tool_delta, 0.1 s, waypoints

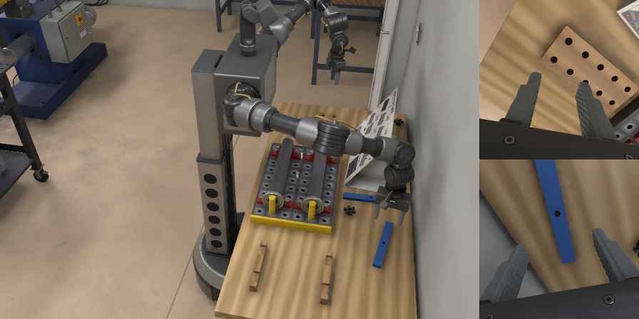R 485 1244 1153, 0 100 0, -91 0 42, 71. L 411 1155 1964, 0 100 0, 20 0 -98, 39. Base. Camera 2238, -2 64 77, 100 3 0

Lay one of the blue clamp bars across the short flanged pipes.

R500500507500500500500 L501499501500500500500
